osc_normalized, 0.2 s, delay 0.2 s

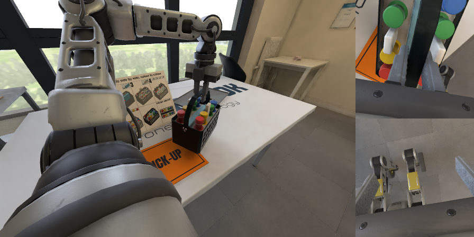R 351 -198 1047, 0 0 -100, 0 -100 0, 110. L 379 382 990, 0 0 -100, 42 -91 0, 19. Base. Head 58 36. Camera 87 75 1192, 43 69 -59, 85 -53 0

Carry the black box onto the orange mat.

[0.000, 0.000, 0.000, 0.000, 0.000, 0.000, -1.00, 0.000, 0.000, 0.000, 0.000, 0.000, 0.000, 1.00, -0.280, -0.001, 0.005, 0.000, 0.000]
